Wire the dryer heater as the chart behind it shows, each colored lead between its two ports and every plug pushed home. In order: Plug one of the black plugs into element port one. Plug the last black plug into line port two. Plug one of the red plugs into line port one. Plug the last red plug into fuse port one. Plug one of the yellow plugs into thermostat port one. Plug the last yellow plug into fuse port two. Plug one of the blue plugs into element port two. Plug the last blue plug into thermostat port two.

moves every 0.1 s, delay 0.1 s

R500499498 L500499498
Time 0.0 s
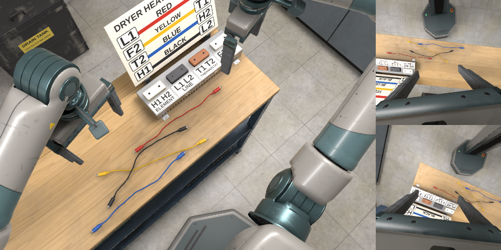C571 R530671358500600500443500418128e611622339 L447668300500600500443500418128e416630226

B499496498
B497487493
B495475485
L505499502 B492463478
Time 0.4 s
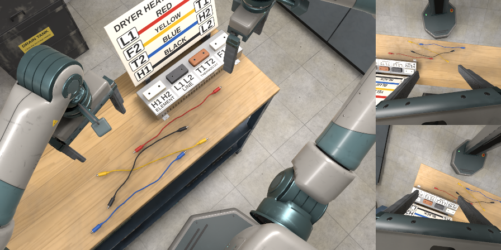C571 R536671360501600500441500419128e617623341 L451668304501600500442501419128e420630232

B489452472
B487445469
B486442466
B486442466
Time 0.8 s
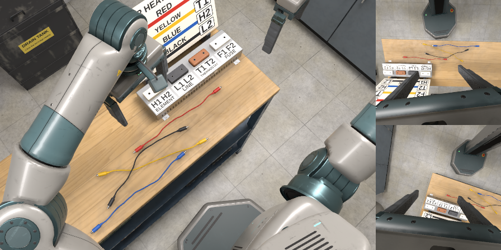C571 R567672376500600500435500424128e646623349 L479668328500600500435500424128e440630258

B486445467
B488450470
B490458475
B493469482
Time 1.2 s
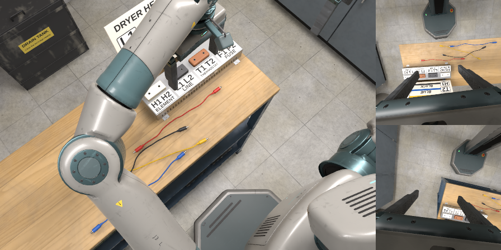C571 R601672388500600500428499431128e674622353 L508668348500600500428499431128e461630280

B496482489
hold
hold
hold
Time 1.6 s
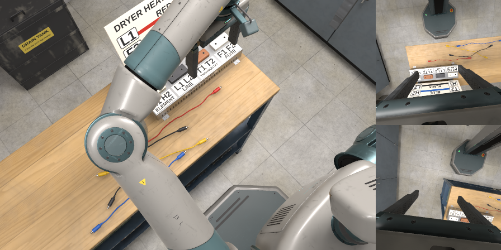C571 R605671388500600500427500432128e680622353 L511668350500600500427500432128e465631284

hold
hold
hold
hold
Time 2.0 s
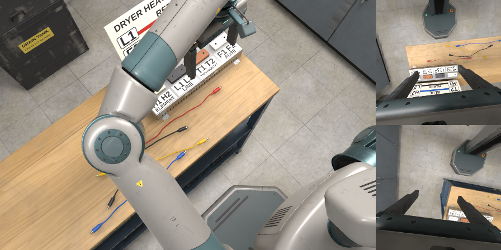C571 R605672389500600500427499432128e680623354 L512668350500600500427500432128e466630285

hold
hold
hold
R502500499500501501500 L502499499
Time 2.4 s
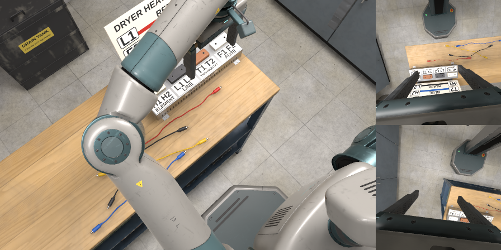C571 R605672389500600500427500432128e680622354 L511668350500600500427500432128e466630285

R504501499499502501500
R505502499499503502500
R507503499499504502500
R508504500499505502500e508509499
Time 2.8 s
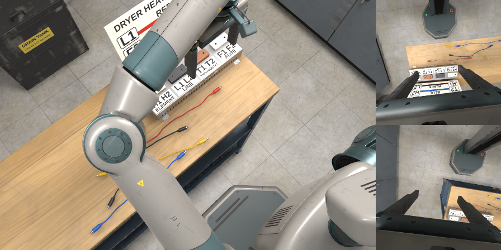C571 R606673389498600499425497434128e682625354 L512668350500600500427500432128e466630285

R509505500498507503500
R510507500497508503500
R511509500496509504500e513518500
R512511500496509505500
